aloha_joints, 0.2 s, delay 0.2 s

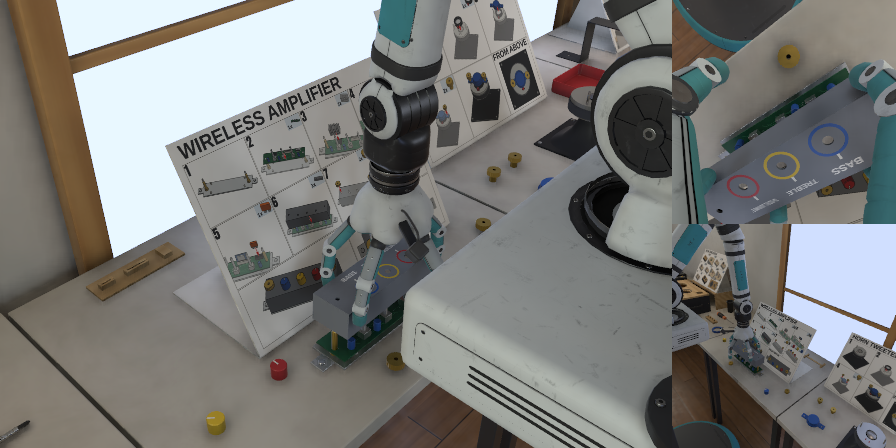R joints 7 31 141 1 8 -9, 368 -34 894, 0 0 -100, 100 3 0, 137, tips 0 -79 147, 79 -17 146, 52 55 146, -49 58 146, -78 -15 146. Torso joints 791. Base. Camera -80 549 1505, 55 -60 -58, -73 -68 0
[0.114, 0.542, 2.461, 0.016, 0.141, -0.157, 0.87, 0.000, -0.079, 0.147, 0.079, -0.017, 0.146, 0.052, 0.055, 0.146, -0.049, 0.058, 0.146, -0.078, -0.015, 0.146, 0.791, 0.000, 0.000, 0.000]

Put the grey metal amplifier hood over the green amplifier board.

[0.114, 0.579, 2.448, 0.019, 0.116, -0.161, 0.86, 0.000, -0.079, 0.147, 0.074, -0.022, 0.147, 0.044, 0.057, 0.148, -0.046, 0.063, 0.147, -0.074, -0.023, 0.147, 0.832, 0.000, 0.000, 0.000]
